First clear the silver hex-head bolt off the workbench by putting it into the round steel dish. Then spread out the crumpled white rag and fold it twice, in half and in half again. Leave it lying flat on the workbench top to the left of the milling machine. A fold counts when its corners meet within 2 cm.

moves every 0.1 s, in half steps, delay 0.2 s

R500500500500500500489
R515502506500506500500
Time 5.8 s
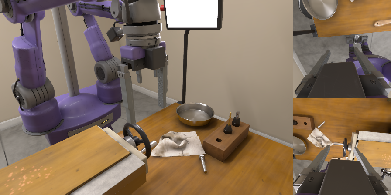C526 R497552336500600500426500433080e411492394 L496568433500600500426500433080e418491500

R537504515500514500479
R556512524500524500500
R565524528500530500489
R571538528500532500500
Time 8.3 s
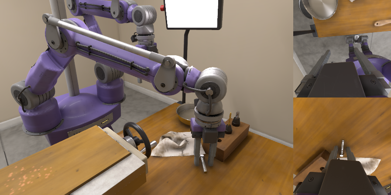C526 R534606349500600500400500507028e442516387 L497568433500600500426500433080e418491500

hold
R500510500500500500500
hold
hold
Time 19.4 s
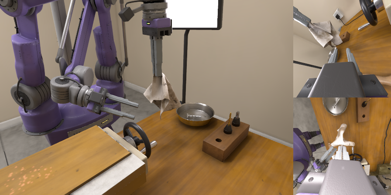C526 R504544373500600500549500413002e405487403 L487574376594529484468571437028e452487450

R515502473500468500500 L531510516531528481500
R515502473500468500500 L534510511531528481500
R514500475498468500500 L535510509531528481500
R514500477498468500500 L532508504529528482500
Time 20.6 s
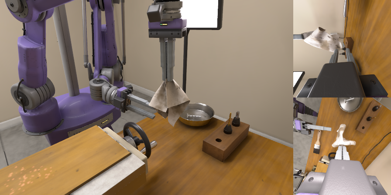C526 R510544363500600500588500453002e414492399 L501578381584517449481598501025e456487452

hold
hold
hold
hold
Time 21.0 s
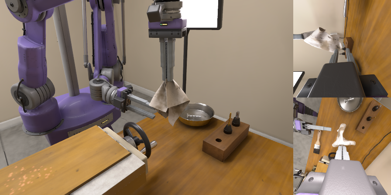C526 R510544363500600500588500453002e414492399 L501578381584517449481598501025e456487452

hold
hold
hold
hold
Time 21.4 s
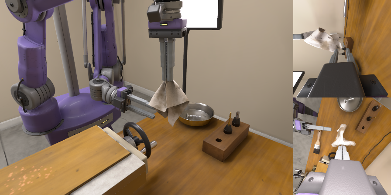C526 R510544363500600500588500453002e414492399 L501578380584517449481598501025e456487452

L518506484
L534510469
R502500499 L541512467
L538510472500500500491
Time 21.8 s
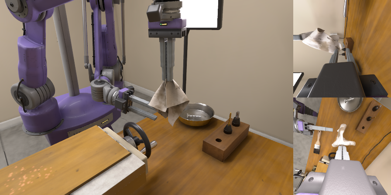C526 R510544363500600500588500453002e414492399 L505580377584517449481598501025e457488449

L522504485
L508500494500500500486
L502500499
L502502499500500500495
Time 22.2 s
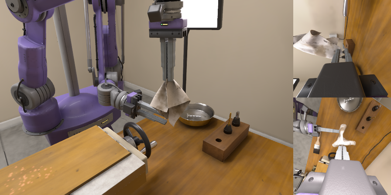C526 R511544363500600500588500453002e415492399 L511581373584517449481598501007e459489446

L504502499
L504500499
hold
hold
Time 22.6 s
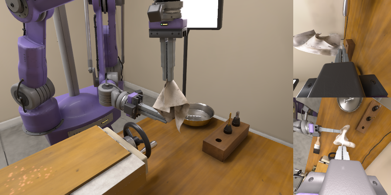C526 R511544363500600500588500453002e415492399 L511581373584517449481598501002e459490446

hold
hold
hold
hold
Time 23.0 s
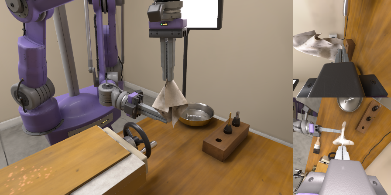C526 R511544363500600500588500453002e415492399 L511581373584517449481598501002e459489446

hold
hold
hold
hold
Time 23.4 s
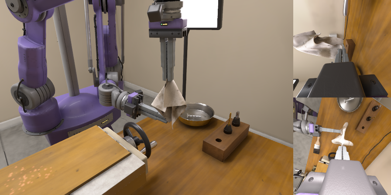C526 R511544363500600500588500453002e415492399 L511581373584517449481598501002e459489446

hold
hold
hold
hold
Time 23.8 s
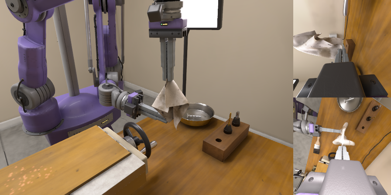C526 R511544363500600500588500453002e415492399 L511581373584517449481598501002e459489446

hold
hold
hold
hold
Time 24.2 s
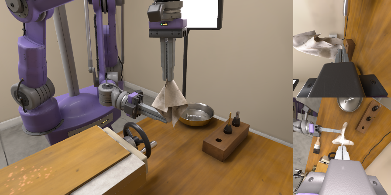C526 R511544363500600500588500453002e415492399 L511581373584517449481598501002e459489446

hold
hold
hold
hold
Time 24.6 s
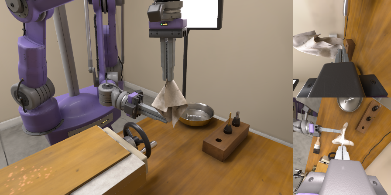C526 R511544363500600500588500453002e415492399 L511581373584517449481598501002e459489446

hold
hold
hold
hold
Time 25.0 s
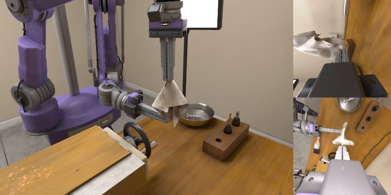C526 R511544363500600500588500453002e415492399 L511581373584517449481598501002e459489446

R504506493502504499500 L501490511506496516500
R510514486505510495500 L504480524513494530500
R512520484508512494500 L505470536514492534500
R513524483507512496500 L509462537512492534500
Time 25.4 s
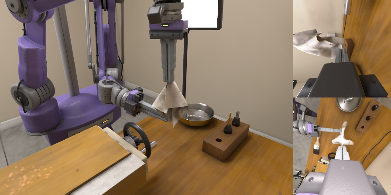C526 R512545361501600502586500449002e415492398 L512579375583530453469595506002e457485462

R513532481505512495500 L511454532512492534500
R515536483506510493500 L514446528512492534500
R513538489508510494500 L513438524512492534500
R511540490507512496500 L513436515512492534500
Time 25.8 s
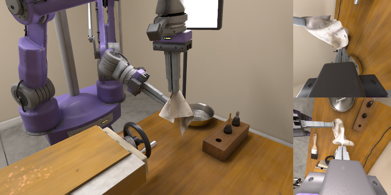C526 R514551358505600506582499443002e416493397 L514571382576552461447584511002e451483488

R508542492505512495500 L511438505514492534500
R508540494505510495500 L511440499514492534500
R505536497507510496500 L508446492512492534500
R504532499507512496500 L505454489512492534500
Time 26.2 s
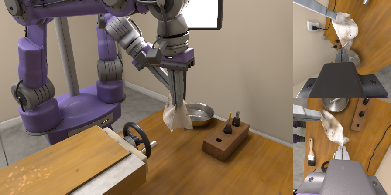C526 R517561356511599511576499435002e417494395 L517555385558577473424563515002e444485497

R504526499508512494500 L503464488514492534500
R502520499505510495510 L503476488512492534500
R501508496503506497500 L502488492507494520500
R501498496502502499522
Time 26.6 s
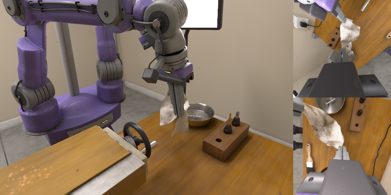C526 R517567355516598515570500429002e416494394 L517547383537592484409539515002e447483485

R499494498
R494494499500502498500
R475492500502510490500
R451490506507520479500
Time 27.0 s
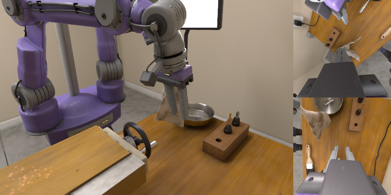C526 R517566355517597516570500428024e416494394 L517546382535593486408537514002e447483483

R435492521512528468500
R430500534513534464500
R431510545513536464500
R437518554513534462500
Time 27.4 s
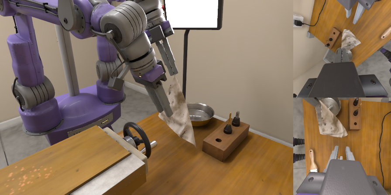C526 R506565358537591518556493417024e401487401 L517546382535593486408537514002e447483483

R444524558515534463500
R452528560515534465500
R467530560513534464500
R480530557513534462500
